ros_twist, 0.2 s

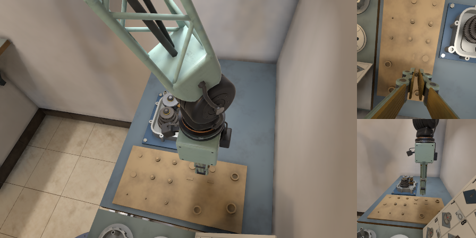R 448 -464 96, -1 -1 -100, 100 0 -1, 8. Camera 213 -510 733, 50 20 -84, 23 -97 -10

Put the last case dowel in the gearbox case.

twist: {linear: {x: 0.148, y: 0.122, z: 0.010}, angular: {x: 0.00, y: 0.00, z: 0.00}}
gripper: {position: 0.000}
